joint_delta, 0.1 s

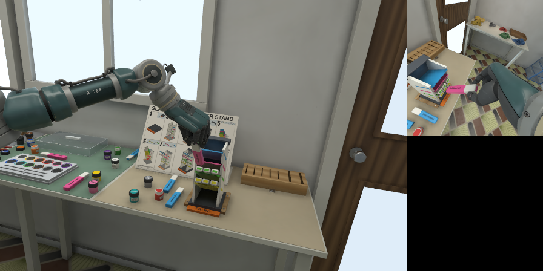R joints 101 117 -83 78 64 -66 57, 226 -809 292, 36 -2 -93, 1 -100 2, 11, tips 17 28 124, 15 63 126, 7 45 62, -10 43 56, -22 42 51. Torso joints 710. Base. Camera -439 -967 542, 93 19 -32, 23 -97 8

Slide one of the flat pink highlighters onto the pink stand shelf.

R549536459517539588509489t500511497i502488496r499500499l501499501 B500500500
